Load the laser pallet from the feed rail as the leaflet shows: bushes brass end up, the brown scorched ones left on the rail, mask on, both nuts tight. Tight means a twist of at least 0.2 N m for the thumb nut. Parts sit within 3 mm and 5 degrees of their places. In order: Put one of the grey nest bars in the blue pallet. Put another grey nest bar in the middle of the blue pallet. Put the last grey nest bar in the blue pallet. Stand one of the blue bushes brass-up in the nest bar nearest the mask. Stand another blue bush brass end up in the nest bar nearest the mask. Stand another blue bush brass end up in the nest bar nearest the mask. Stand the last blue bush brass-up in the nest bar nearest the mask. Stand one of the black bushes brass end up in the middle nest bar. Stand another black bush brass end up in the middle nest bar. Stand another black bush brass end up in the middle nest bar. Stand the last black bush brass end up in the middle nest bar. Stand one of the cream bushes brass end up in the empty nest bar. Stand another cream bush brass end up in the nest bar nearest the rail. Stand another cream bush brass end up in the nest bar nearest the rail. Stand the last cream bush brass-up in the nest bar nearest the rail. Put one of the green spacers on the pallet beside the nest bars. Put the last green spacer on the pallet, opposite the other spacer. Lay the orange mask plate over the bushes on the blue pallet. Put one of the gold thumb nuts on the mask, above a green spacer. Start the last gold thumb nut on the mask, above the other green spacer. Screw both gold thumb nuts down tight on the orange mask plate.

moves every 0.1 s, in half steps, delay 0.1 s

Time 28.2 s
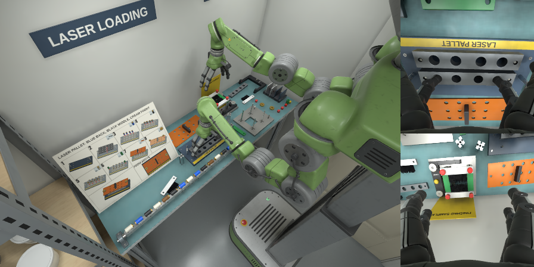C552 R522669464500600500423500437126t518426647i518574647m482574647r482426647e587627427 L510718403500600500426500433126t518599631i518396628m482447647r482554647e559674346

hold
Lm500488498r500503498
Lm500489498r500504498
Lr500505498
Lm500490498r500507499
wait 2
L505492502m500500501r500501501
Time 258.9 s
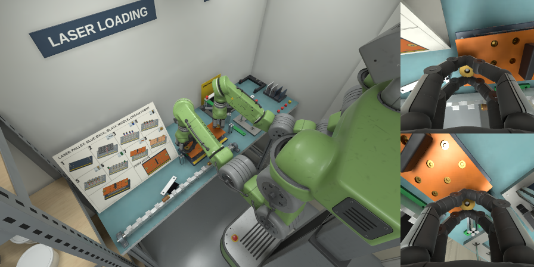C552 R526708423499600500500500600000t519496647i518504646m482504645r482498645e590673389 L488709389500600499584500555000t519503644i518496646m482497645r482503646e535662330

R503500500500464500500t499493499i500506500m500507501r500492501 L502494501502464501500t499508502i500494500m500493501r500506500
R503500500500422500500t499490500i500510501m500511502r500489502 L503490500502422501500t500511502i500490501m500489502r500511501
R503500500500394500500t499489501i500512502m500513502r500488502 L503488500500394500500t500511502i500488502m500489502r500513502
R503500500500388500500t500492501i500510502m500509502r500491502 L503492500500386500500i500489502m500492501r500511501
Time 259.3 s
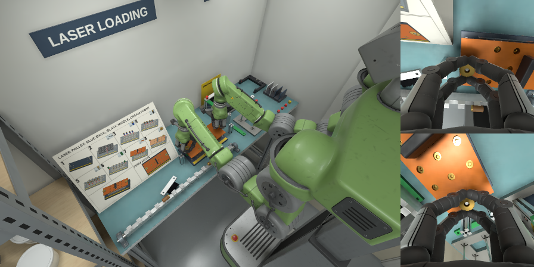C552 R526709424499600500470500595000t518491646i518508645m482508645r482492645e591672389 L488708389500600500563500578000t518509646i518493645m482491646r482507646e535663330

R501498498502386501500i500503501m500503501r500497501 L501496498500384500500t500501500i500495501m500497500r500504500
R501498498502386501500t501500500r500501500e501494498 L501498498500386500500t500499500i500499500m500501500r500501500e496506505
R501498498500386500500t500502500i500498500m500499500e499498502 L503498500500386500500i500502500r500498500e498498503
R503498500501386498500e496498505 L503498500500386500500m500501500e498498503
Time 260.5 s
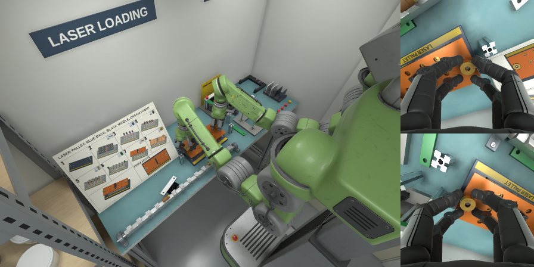C552 R526709424499600499478499402012t518486647i518514647m482515647r482486647e591669389 L488707389501600500407501464012t519514646i518486647m482486647r482514646e534666331

R502500497500386500500e497500500 L503498500500386500500e498500503
R503498500502386501500e497500500 L501498498500386500500e499500502
R503498500502386501500e500502500 L501500498500386500500e499500502
R503498500502386501500 L501498498500386500500e499502502
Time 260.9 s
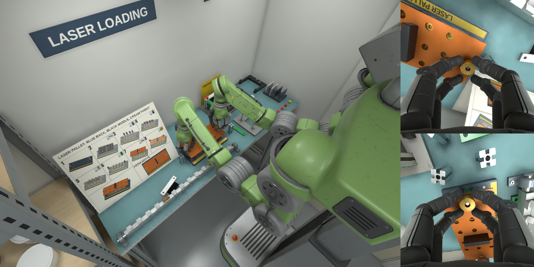C552 R526709424499600500561500421012t518486647i518514647m482515647r482486647e591669388 L488707389500600500468500405012t519514646i518486647m482486647r482514646e534666331

R501498498500386500500e503492500 L503498500500386500500e499502502
R501498498501386498500e496500502 L503498500500386500500e499500502
R503500500502386501500e496506502 L502500497500386500500e499502502
R503498500502386501500e502504501 L501498498499384502500e498504503
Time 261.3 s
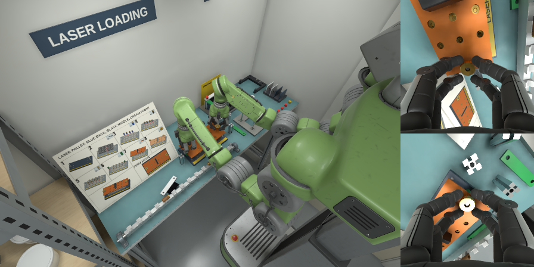C552 R526709424500600500600500495012t518486647i518514647m482515647r482486647e591668388 L488707389501600500552500414012t519514646i518486647m482486647r482514646e534666331

R503498500502386501500 L503502500499396502500
R501498498500386500500 L503508500500416500500
R501498498500386500500 L501508498502444501500
R502500497500386500500 L501504498502476501500
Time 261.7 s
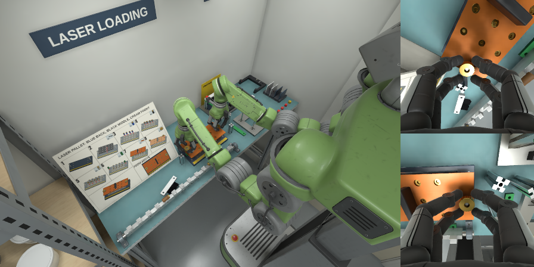C552 R526709424500600500568500574012t518486647i518514647m482515647r482486647e592667388 L488708389500600499597499475012t519514646i518486647m482486647r482514646e534669332

R504500498502396501500
R503498500502416501500
R503498500500444500500
R503498500500476500500e504442498 Le499502502
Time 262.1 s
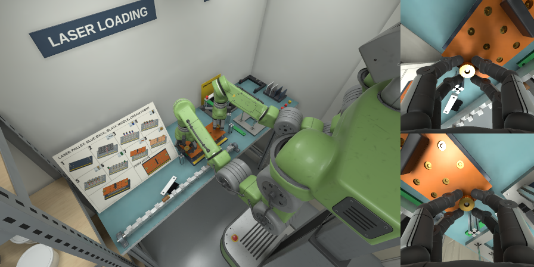C552 R526709424499600500497500600012t518486647i518514647m482515647r482486647e593661387 L488709389500600500599500486012t519514646i518486647m482486647r482514646e534670332

hold
hold
hold
R501498498
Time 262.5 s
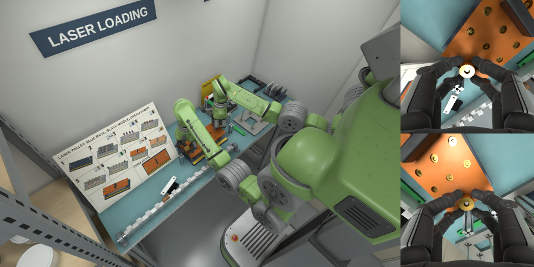C552 R526709424500600500486500599012t518486647i518514647m482515647r482486647e594654387 L488709389500600500599500485012t519514646i518486647m482486647r482514646e534671332

hold
hold
R501498498
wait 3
R502498497500504500500t500505500i500494500m500494500r500505500 L501498498500504500500t500495500i500505500m500505500r500495500
R504498498500510500500 L501496498500510500500
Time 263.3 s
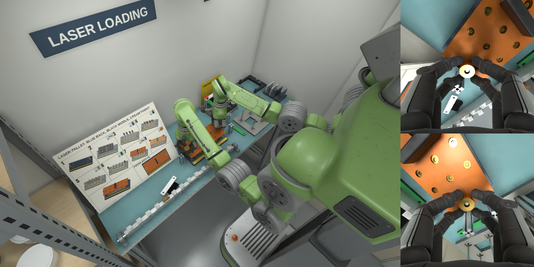C552 R526709424499600500486500599012t518486647i518514647m482515647r482486647e594654387 L488709389500600500599500485012t519514646i518486647m482486647r482514646e534671332

R504498498500516500500t500505500i500494500m500494500r500506500e498512503 L503496500500516500500t500495500i500506500m500505500r500495500
R503498500500526500500t500505500i500494500m500493500r500506500 L503498500500526500500t500495500i500506500m500505500r500495500
R501498498500560500500t500505500r500506500 L501500498500560500500t500495500i500506500m500505500r500495500
R501500498500594500500t500503499i500495498m500495498r500504498 L501498498500594500500t500499500i500502499m500502499r500498499
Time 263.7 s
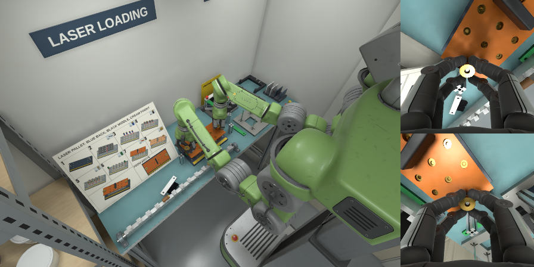C552 R526709423500600500499500600000t518492647i518508647m482508647r482492647e594656387 L488708389500600500596500473000t519508646i518492647m482491647r482509647e534670332

R501500498499610502500t500506497i500490495m500489494r500509495 L503498500500610500500t500496498i500508496m500507497r500492496
R503500500499612502500t500510494i500484491m500483490r500514492 L503500500500612500500t500492495i500515492m500513493r500485492
R503498500500612500500t500512493i500481489m500480489r500518490 L503498500500612500500t500488493i500520489m500518490r500481490
R501498498500614500500t500513493i500481489m500480489r500518490 L503496500500612500500e501476498
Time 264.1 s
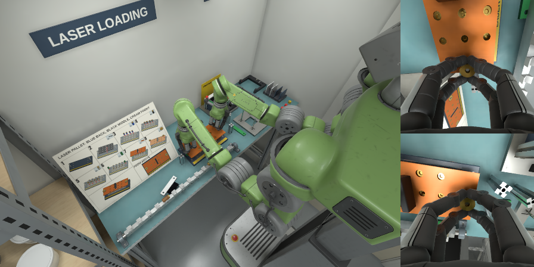C552 R526709423499600500570501571000t518494646i518505646m482506647r482495646e594660387 L488709389500600500549500413000t519506646i518494647m482494646r482507646e534666331

R501498498500614500500 L503496500500612500500t500488494m500517491r500481490
R503498500500612500500 L503496500500612500500i500520490e501488498
R503498500499612502500e495512504 L503496500500612500500e499500502
R501496498499612502500 L501496498500612500500
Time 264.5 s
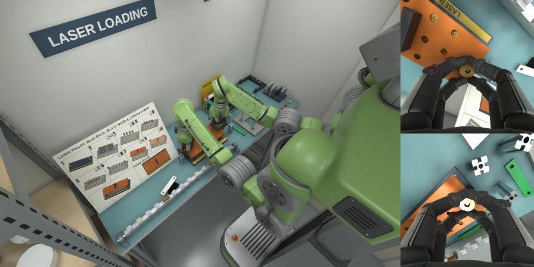C552 R526709423500600500600500493000t519494646i518505646m482506646r482495645e593665387 L488709389500600500466500406000t519505645i518494646m482496645r482507646e535663330

R501498498498612499500 L501498498500614500500
R501498498498614499500 L501498498500614500500
R501498498500614500500 L503498500500612500500
R503498500500612500500 L501498498500612500500
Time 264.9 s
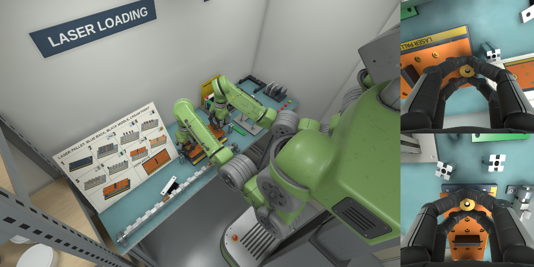C552 R526709423500600500559500419000t519494646i518505646m482506646r482495645e592668388 L488709389500600500406500465000t519505645i518494646m482496645r482507646e535660330

R503498500500612500500 L501498498500612500500
R501498498499612502500 L503496500500612500500
R501498498499612502500e505476496 L503496500502614501500e494544508
R503498500498612499500e508464496 L503498500503612500500e493550510
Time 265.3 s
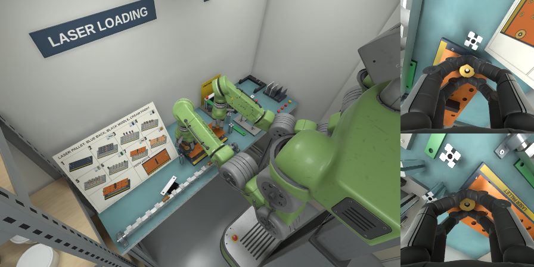C552 R526709423499600500478500403000t519494646i518505646m482506646r482495645e591673389 L488709389500600499412500548000t519505645i518494646m482496645r482506646e536657329

R503498500498614499500 L503498500501612498500
R501498498499614502500e498506503 L503498500500614500500e498496503
R503498500499614502500e501498498 L503498500500614500500e498504503
R504498498500612500500e499494502 L503498500500612500500e498504503
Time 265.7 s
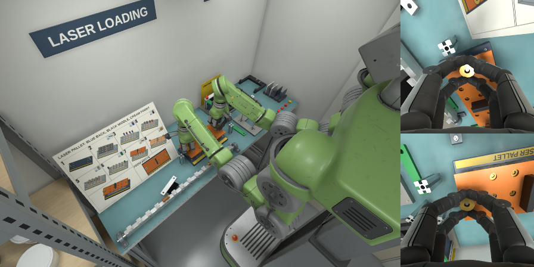C552 R526709423500600500411500454000t519494646i518504646m482506646r482495645e591669388 L488709389500600500480500598000t519505645i518494646m482496645r482506646e535662330

R501498498500612500500e496498499 L503498500502612501500e499500502
R501498498500614500500e499498502 L503498500502610501500e499502502
R504498498499614502500 L503496500500594500500
R503498500499612502500 L503496500500570500500
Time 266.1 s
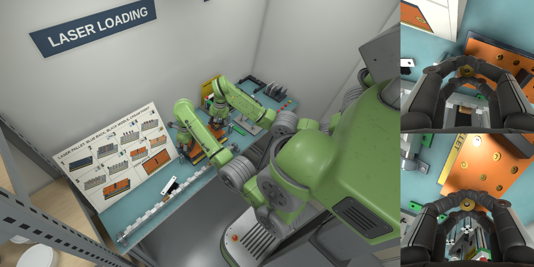C552 R526709423500600500407500537000t519494646i518504646m482506646r482495645e591668388 L488709389500600500560500580000t519505645i518494646m482496645r482506646e535663330

R501498498500612500500 L503498500500540500500
R502498497500610500500
R502498497499594502500 Lt499491495i500517491m500514493r500484492
R503498500499570502500 Lt499490495i500519490m500516492r500482491
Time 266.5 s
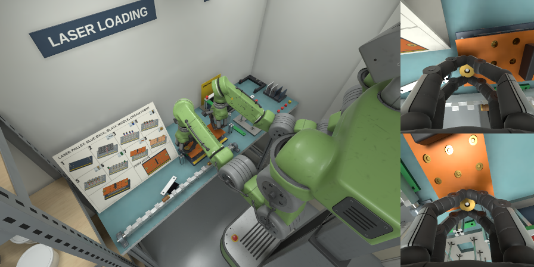C552 R526709423500600500467500594000t519494646i518505646m482506646r482495645e590673389 L488709389500600500583500555000t519505645i518494646m482496645r482506646e535661330

R503498500500538500500 Lt500489494i500520489
R501498498500512500500t500510495i500484492m500483492r500515493 Lm500517491
R501498498500502500500t500508496i500487494m500486493r500512494
Rt500509496i500486493m500485493r500513494 Lt500493497i500514493m500511495r500487494
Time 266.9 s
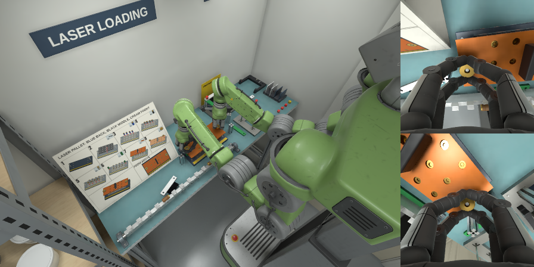C552 R526709423499600500500500600000t519494646i518505646m482506646r482495645e590674389 L488709389500600500583500555000t519505645i518494646m482495645r482506646e535661330

R501498498500498500500t500507497i500490495m500489494r500510495 Li500515493m500512495
R502498497500494500500t500502499i500498499m500497498r500502499 L503496500500494500500t499496498i500510495m500507497r500491496
R502498497500482500500t500496501i500505501m500504500r500495501e503490500 L503494500500482500500t499503500i500500498m500498499r500500499e498502503
R503498500500444500500t500493500i500508500m500507500r500492501 L503492500500444500500t500508501i500493500m500492501r500507501
